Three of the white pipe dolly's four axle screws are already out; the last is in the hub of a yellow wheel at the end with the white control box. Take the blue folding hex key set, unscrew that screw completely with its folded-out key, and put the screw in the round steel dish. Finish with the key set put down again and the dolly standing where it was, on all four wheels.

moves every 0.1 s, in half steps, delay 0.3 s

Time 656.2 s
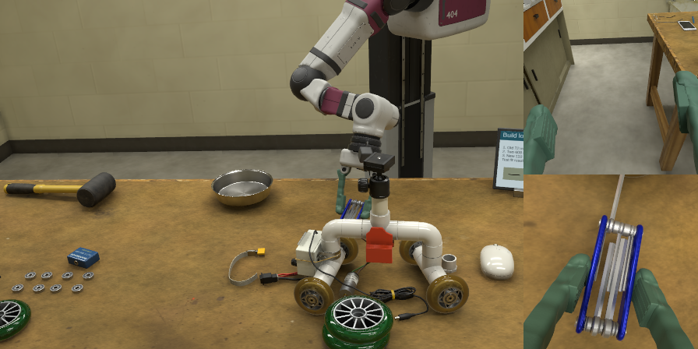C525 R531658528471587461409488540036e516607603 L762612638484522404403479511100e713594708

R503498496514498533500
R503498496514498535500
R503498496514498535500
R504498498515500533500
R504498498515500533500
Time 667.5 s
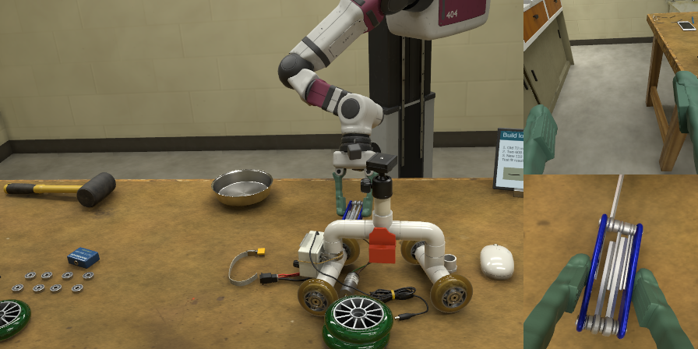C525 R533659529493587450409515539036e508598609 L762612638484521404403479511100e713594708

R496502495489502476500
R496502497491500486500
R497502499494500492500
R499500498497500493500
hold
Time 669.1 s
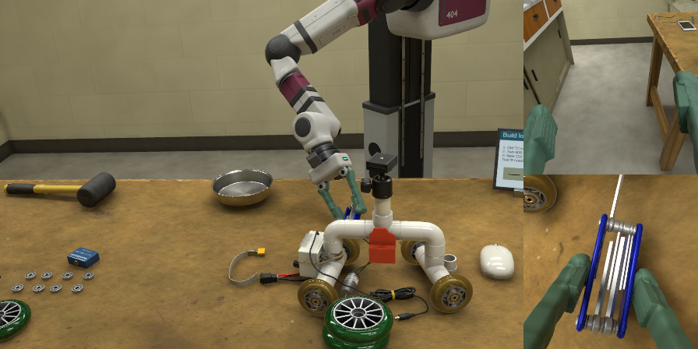C525 R532660528530570435427561531036e503591617 L762612638484522404403479511100e713594708

R500500500498500496500
R498500501498500496500
R497500499498500496500
R499500498498500496500
R501500497498500496500
R499500498498500496500
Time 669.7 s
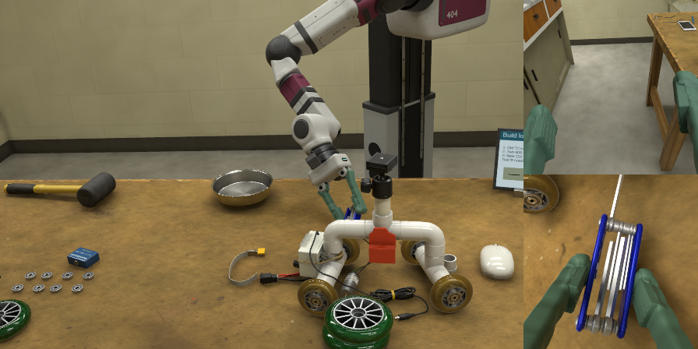C525 R532660528532568434429563530036e503591617 L762612638484522404403479511100e713594708

hold
R500500500
hold
hold
R500498500503500507500
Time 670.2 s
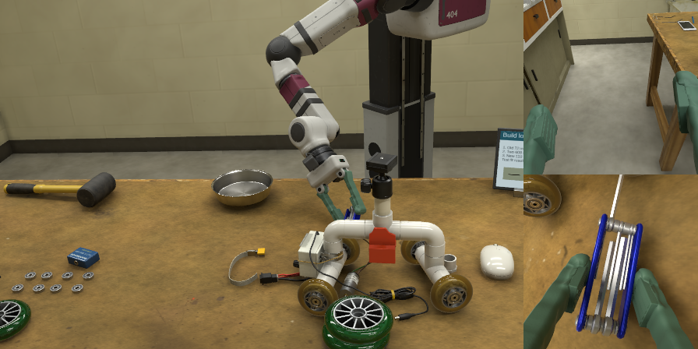C525 R531660528535566433431566529036e503592617 L762612638484522404403479511100e713594708

R500498500507500514500
R502496499510500522500
R500496500514500529500
R500494500514498533500
R502496499514498533500
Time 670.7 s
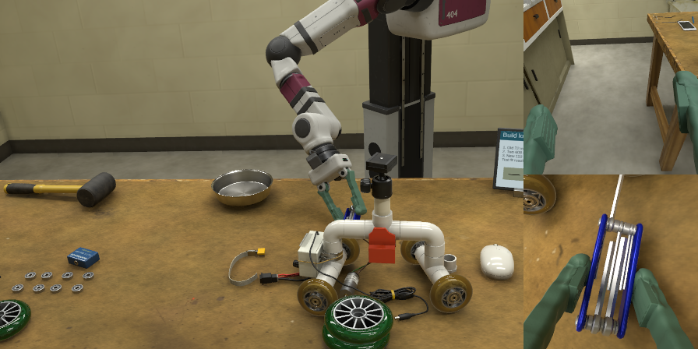C525 R531660528529571435426559532036e503591616 L762612638484522404403479511100e713594708

R504496498514498533500
R502494499514500533500
R502494499515500533500
R502496499514498533500
R502496499514498533500
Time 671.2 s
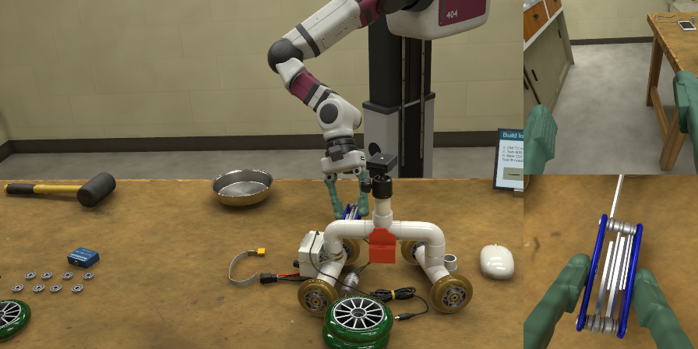C525 R532659528504584446412528538036e504592611 L762612638484522404403479511100e713594708

R502496499514500533500
R502496499514500533500
R504498498514498533500
R504498498514498535500
R504498498514500535500
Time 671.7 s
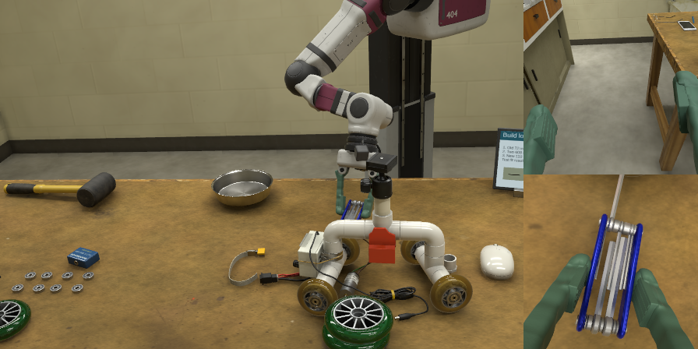C525 R532658527479588456408498539036e514604605 L762612638484522404403479511100e713594708

R504498498514500533500
R502498499514498533500
R502498499514498533500
R504498498514500535500
R504498500514500535500
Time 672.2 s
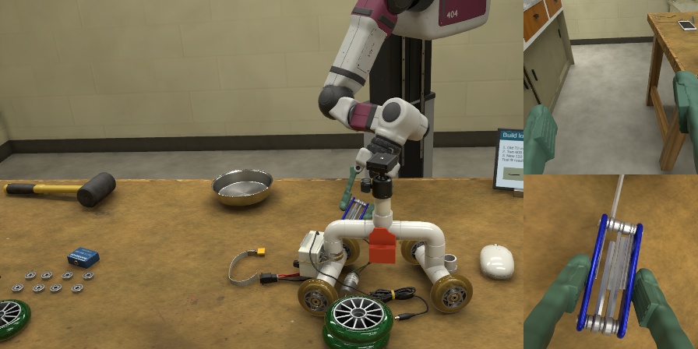C525 R532657527449580469416460536036e532619599 L762612638484522404403479511100e713594708

R504498500514498533500
R504498498514498533500
R504498498514500533500
R504498500514500533500
R504500500514498533500
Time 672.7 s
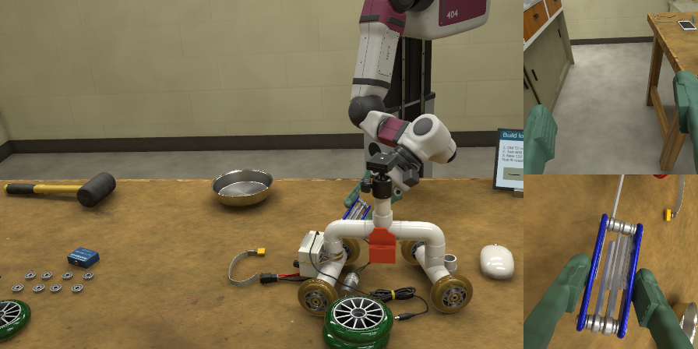C525 R533656527425563478434431528036e550625595 L762612638484522404403479511100e713594708

R504500498514498533500
R504498498513500532500
R504498500515500531500
R503500501515498533500
R502500499514498533500
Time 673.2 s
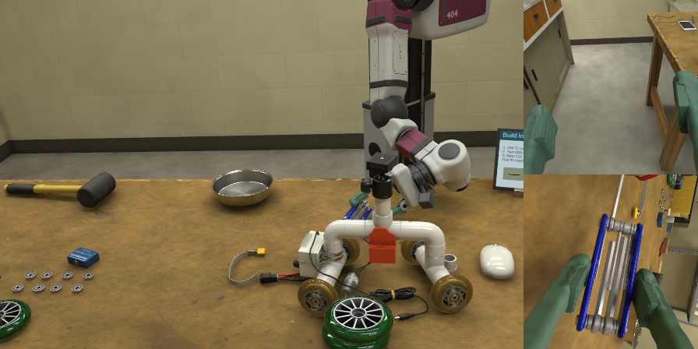C525 R534656527409538485460410518036e562626590 L762612638484522404403479511100e713594708

R503500501512500530500
R504500503
R503498507499500498500
R500500500501500502500
R500500500501500502500
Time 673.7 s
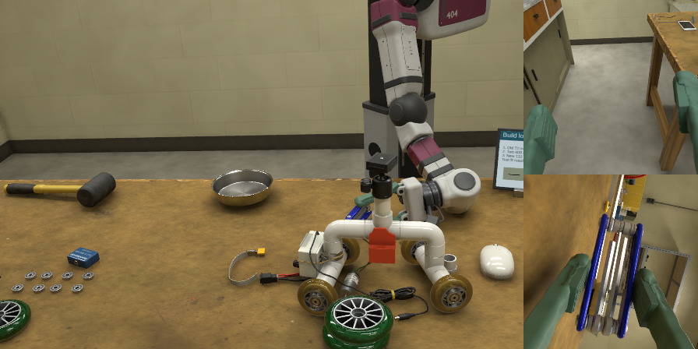C525 R535657526401512488487401506036e572624584 L762612638484522404403479511100e713594708

R500500500
hold
hold
R501500502499500498500
R503500505498500496500
R501496506501500493500
